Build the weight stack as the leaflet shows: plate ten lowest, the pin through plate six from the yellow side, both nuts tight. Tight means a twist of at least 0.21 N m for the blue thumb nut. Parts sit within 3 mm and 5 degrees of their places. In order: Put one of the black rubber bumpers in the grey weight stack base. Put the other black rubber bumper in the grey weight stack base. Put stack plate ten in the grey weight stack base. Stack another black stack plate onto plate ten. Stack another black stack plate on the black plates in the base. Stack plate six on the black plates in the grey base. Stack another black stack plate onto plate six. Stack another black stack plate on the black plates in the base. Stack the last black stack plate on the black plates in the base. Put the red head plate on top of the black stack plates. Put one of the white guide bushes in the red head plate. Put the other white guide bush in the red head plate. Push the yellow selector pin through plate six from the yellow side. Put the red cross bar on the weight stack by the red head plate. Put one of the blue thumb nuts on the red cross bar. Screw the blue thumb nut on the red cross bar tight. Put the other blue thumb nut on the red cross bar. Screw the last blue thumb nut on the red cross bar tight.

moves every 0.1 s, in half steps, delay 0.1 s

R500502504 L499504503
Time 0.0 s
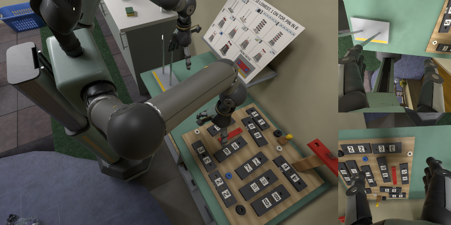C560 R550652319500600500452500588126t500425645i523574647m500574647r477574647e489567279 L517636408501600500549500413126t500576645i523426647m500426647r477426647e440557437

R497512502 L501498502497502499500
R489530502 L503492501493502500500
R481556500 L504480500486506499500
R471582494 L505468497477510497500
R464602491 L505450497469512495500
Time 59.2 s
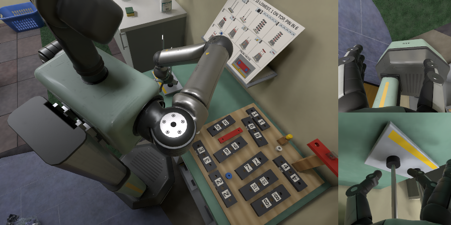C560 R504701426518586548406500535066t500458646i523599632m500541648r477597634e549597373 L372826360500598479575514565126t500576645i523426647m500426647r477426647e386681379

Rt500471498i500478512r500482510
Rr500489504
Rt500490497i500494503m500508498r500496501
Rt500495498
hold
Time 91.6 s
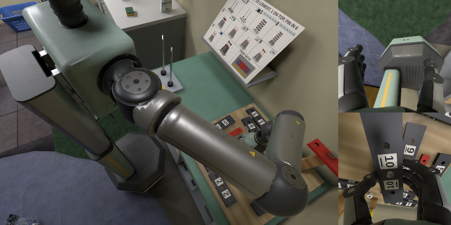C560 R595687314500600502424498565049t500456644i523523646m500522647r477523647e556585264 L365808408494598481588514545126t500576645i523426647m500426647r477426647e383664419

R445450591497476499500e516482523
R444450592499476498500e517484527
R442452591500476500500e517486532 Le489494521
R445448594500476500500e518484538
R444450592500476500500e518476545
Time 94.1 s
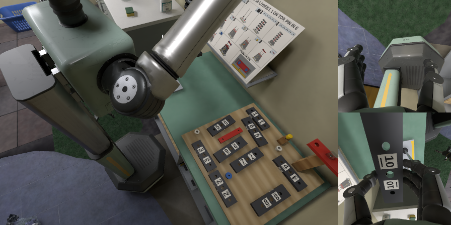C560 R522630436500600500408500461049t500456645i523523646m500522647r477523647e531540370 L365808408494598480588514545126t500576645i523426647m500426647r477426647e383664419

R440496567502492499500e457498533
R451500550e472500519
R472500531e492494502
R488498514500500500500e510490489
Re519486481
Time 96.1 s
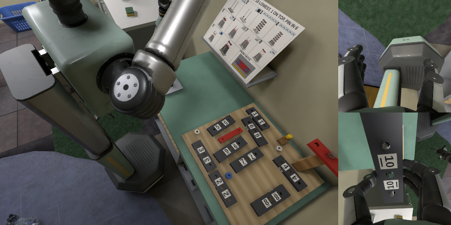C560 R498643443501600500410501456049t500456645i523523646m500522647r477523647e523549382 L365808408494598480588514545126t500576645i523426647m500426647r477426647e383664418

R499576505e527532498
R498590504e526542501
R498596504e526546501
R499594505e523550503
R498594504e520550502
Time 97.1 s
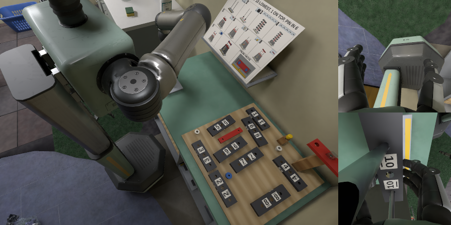C560 R498693443500600500410500456049t500456645i523523646m500522647r477523647e523587389 L365808408494598481588514545126t500576645i523426647m500426647r477426647e383664419

R500566507
R500548507
R500526507
R500512507
hold
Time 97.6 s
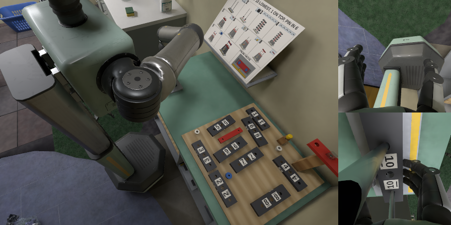C560 R499707443500600500410501456049t500456645i523523646m500522647r477523646e520596389 L365808408494598481588514545126t500576645i523426647m500426647r477426647e383664418

R500502507
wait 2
R500508507t500514499i500493499m500492498r500493499
Rt500501500i500499500m500499500r500499500
Rt500499500i500501500m500501500r500501500
Rm500501500
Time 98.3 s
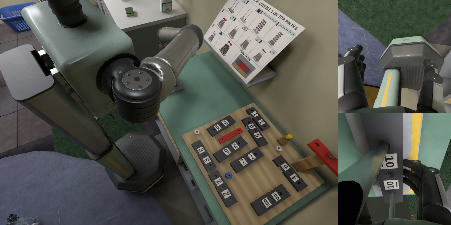C560 R499707443500600501410501456051t500455645i523524647m500523647r477524647e520596389 L365808408494598481588514545126t500576645i523426647m500426647r477426647e383664418

Rt500499500i500501500m500501500r500501500
Ri500501500m500501500r500501500
Rt500496500i500505500m500505500r500505500
Rt500492500i500512500m500512499r500512500
Rt500489500i500518500m500517499r500518500
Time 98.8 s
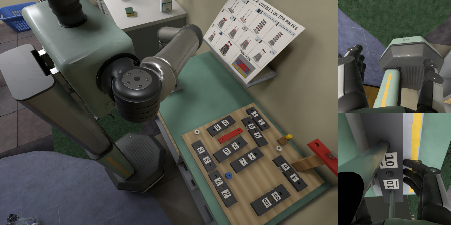C560 R498707443501600501410501456058t500452645i523528647m500527648r477528647e520597389 L365808408494598480588514545126t500576645i523426647m500426647r477426647e383664418

Rt500493500i500515500m500516499r500516500
Rt500497500m500511499
Rt500501500
Rt500502500i500502500
Rt500503500m500501500
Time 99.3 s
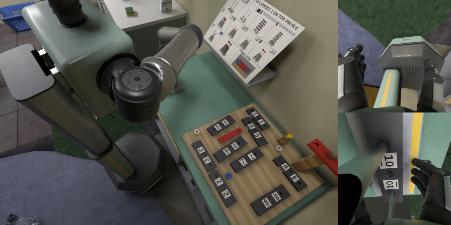C560 R498707443501600501410501456083t500445645i523545647m500545646r477545647e520597389 L365808408494598481588514545126t500576645i523426647m500426647r477426647e383664418

R500502504t500503500
R499498503t500504500
R499482503t500504500
R499458505t500504500
R499430505t500503500
R500404504t500503500
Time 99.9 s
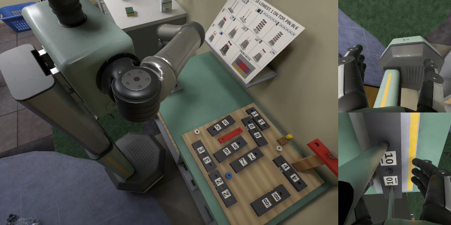C560 R498700443501600501410501456078t500450645i523545647m500546646r477546647e523590388 L365808408494598480588514545126t500576645i523426647m500426647r477426647e383664418

R502386503
R502378503
R502376503
R501376506e522396470
R500378504e510390470
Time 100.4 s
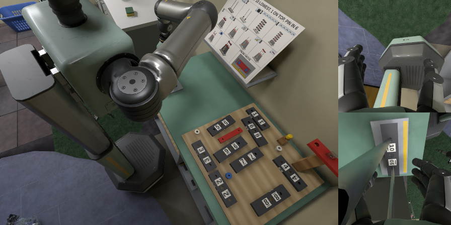C560 R498667443500600502410501456076t500452645i523545647m500546646r477546647e527568385 L365808408494598480588514545126t500576645i523426647m500426647r477426647e383664418

R500378504e504390465
R509396495498496501500t500503500i500497500m500496500r500497500e511402456
R522428478497490499500t500505500i500496500r500495500e533426445
R539472453498480501500m500496500r500496500e560456436
R558516430498472501500t500503500i500499500r500499500
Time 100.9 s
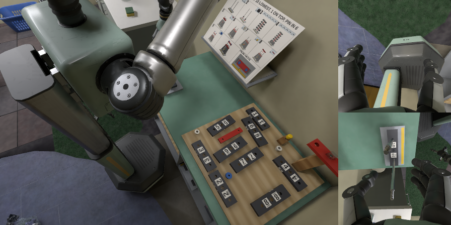C560 R500640439501600501413501452070t500455645i523543647m500543646r477543647e530548376 L365808408494598481588514545126t500576645i523426647m500426647r477426647e383664418

R571542416498466501500t500508500i500496500m500495500r500497500
R572552410498462501500t500501500i500499500m500499500r500499500
R572552410500462500500
R571552408499464498500e575502396
R571552408499464498500e565502395
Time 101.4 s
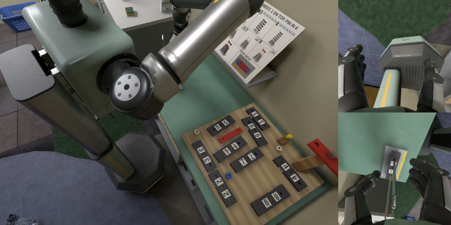C560 R519651415500600501433501426064t500458645i523540647m500540646r477541647e550550357 L365808408494598480588514545126t500576645i523426647m500426647r477426647e383664419

R568550412500464500500e560506394
R571550413498464501500
R574552409497464499500
R571552408499464498500
R571552408499462498500e547554364
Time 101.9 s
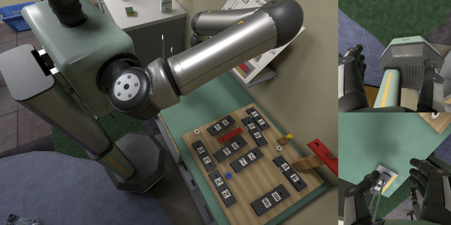C560 R539664389500600501462501408065t500458645i523541647m500540646r477541647e563554333 L365808408494598480588514545126t500576645i523426647m500426647r477426647e384664418

R571552408500462500500e541576351
R574554409499464498500e529578350
R574552409499464498500e512570353 Le491492517
R574552406499462498500e496556358
R573552407499462498500e484552365
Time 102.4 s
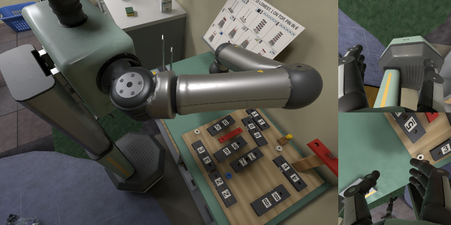C560 R558678363500600501496501400065t500458645i523541647m500540646r477541647e569573301 L365808408494598481588514545126t500576645i523426647m500426647r477426647e383664418

R573552407499462498500e477544372
R574554406499462498500e469544383
R574552406499462498500
R571552408499462498500
R569550409499462498500e465526426
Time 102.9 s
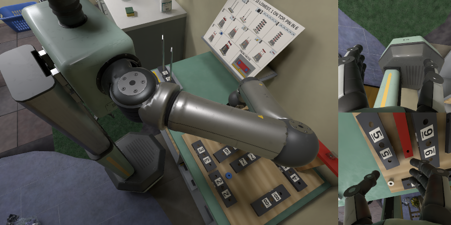C560 R578692337500600500531500405065t500458645i523541647m500540646r477541647e564582278 L365808408494598481588514545126t500576645i523426647m500426647r477426647e383664418

R564546417499466498500
R553538433499472498500
R535526458499480498500
R518514480
R507506496500498500500
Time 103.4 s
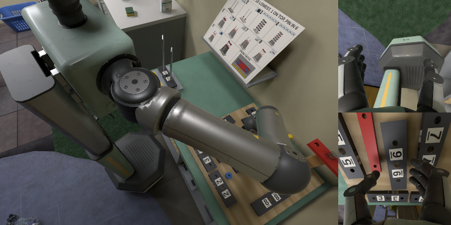C560 R591702318501600500554500416065t500458645i523541647m500540646r477541647e560586271 L365808408494598481588514545126t500576645i523426647m500426647r477426647e383664418

hold
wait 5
R500502504
hold
R500502504
hold
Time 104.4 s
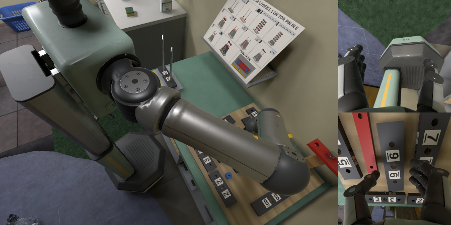C560 R592702318501600500554500416065t500458645i523541647m500540646r477541647e560586271 L365808408494598480588514545126t500576645i523426647m500426647r477426647e383664418

R499504503t500498500i500502500m500502500r500502500
R498510501
R500520500497500499500
R499532498
R499540498497502499500
R500540500
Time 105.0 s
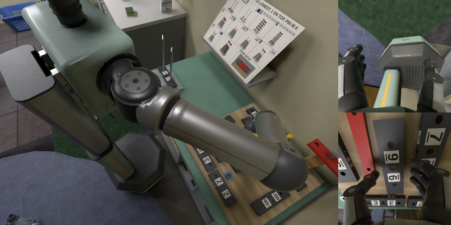C560 R592708317501600499553498415068t500456645i523542647m500542646r477542647e561588273 L365808408494598480588514545126t500576645i523426647m500426647r477426647e383664418

R498536501499500498500t500498500i500502500m500502500r500502500
R498526501t500497500i500503500m500504500r500503500
R501516502m500503500
R502510499r500504500
R502510496t500498500m500503500r500505500
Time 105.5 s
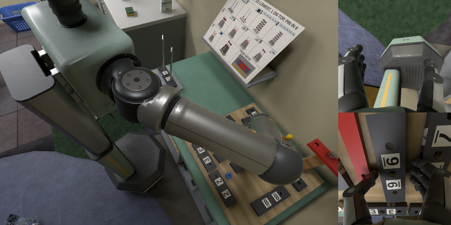C560 R592713317502600498553497416071t500455645i523544647m500543646r477542647e562590276 L365808408494598480588514545126t500576645i523426647m500426647r477426647e383664418

Rr500506500
Ri500502500
Rt500497501m500504501r500507500
Rt500501501i500499500m500499501r500501500
Rt500505500i500495500m500495500r500496500
R502508496t500504500r500495500
Ri500495500m500495500r500495500
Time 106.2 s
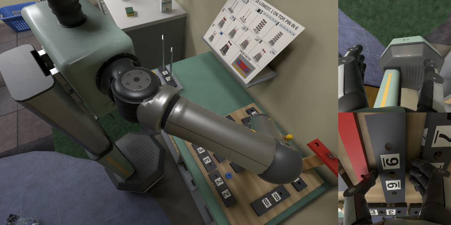C560 R592713317502600499554498416068t500454645i523541647m500540647r477539647e562590276 L365808408494598480588514545126t500576645i523426647m500426647r477426647e383664418

Ri500495500m500495500r500495500
Ri500495500m500495500r500495500
Rt500501500i500495500m500495500r500495500
Ri500495500m500495500r500495500
Ri500495500m500495500r500495500
Rt500501500i500495500m500495500r500495500
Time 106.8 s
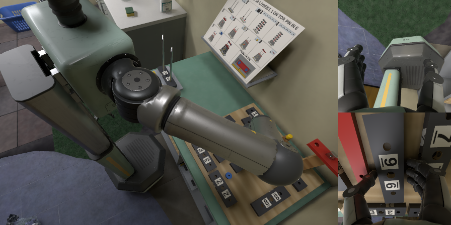C560 R593713316502600499554498416062t500453645i523533647m500532647r477535647e562590275 L365808408494598481588514545126t500576645i523426647m500426647r477426647e383664418

Rt500501500i500495500m500495500r500495500
Rt500501500i500494500m500495500r500495500
Rt500501500i500494500m500495500r500495500
Ri500494500m500495500
Rt500501500i500494500m500495500r500495500
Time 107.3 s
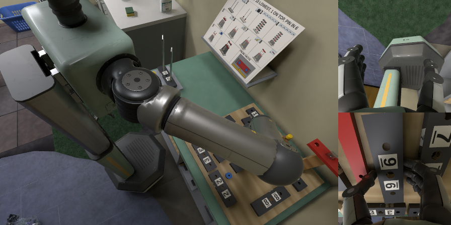C560 R593713316502600498553497416056t500452645i523525647m500525647r477533647e562590275 L365808408494598481588514545126t500576645i523426647m500426647r477426647e383664418

Ri500499500m500494500r500495500
Rm500494500r500494500
Rt500501500m500497499
Rm500499499r500494499
Rr500494499
hold
Rr500495500
Rm500499500r500496500
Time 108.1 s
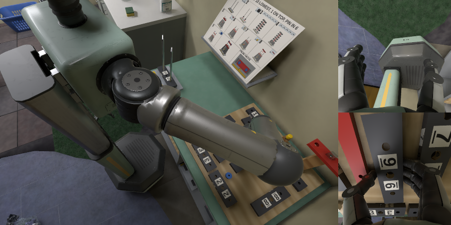C560 R593713316502600498553498415054t500452645i523525647m500524647r477525646e562590275 L365808408494598480588514545126t500576645i523426647m500426647r477426647e383664418

Rt500505500i500497499m500498500r500499500
Rt500516499i500492498m500493498r500494498
Rt500525497i500487496m500488497r500489497
Rt500527496i500486496m500486496r500488497
Rt500526495i500484495m500485495r500486496
hold
Rr500486496
Rm500485496
R498504504
R498496504
R498486504
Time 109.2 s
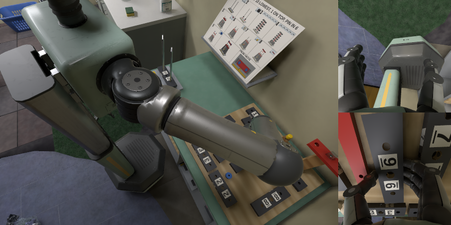C560 R593713316502600499553498416049t500457644i523524646m500523647r477524646e562590275 L365808408494598480588514545126t500576645i523426647m500426647r477426647e383665418

R495466510500502500500
R491446524500506500500
R478434548500516500500
R467424569500524500500
R460422585500528500500e507478512
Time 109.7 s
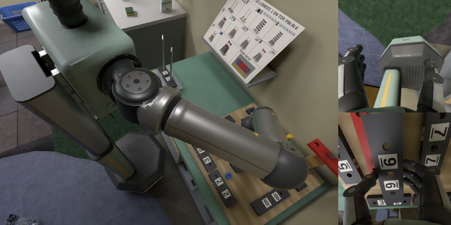C560 R588701324502600498544497410049t500457644i523524646m500523647r477524646e562587274 L365808408494598481588514545126t500576645i523426647m500426647r477426647e383664418

R459428590500530500500e513476522
R456436590500530500500e513480529
R452436592503532501500e511482531
R453438589503532501500e511482533 Le491492520
R452438587501530502500e511480538
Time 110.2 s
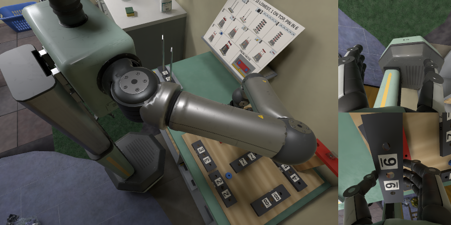C560 R576684348502600498516498401049t500457644i523524646m500523647r477524646e567581288 L365808408494598480588514545126t500576645i523426647m500426647r477426647e384664418

R454440586500530500500e510478543
R452438592503532501500e507466547
R454440586503530501500e502446555
R456438585500530500500e500440554
R456438585500530500500e493436558
